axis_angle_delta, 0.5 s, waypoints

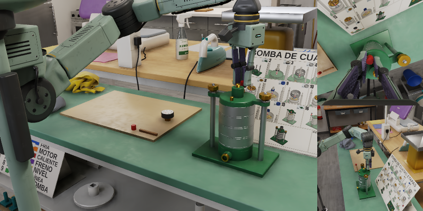R 640 -387 227, 0 0 -100, -39 -92 0, 15. Base. Camera -210 -719 495, 75 55 -36, 58 -81 -4

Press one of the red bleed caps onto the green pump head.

position: 0.0 0.0 -1.3; rotation: 0.51 0.85 0.13 0.1; gripper: 0.7
base: 0.0 0.0 0.0
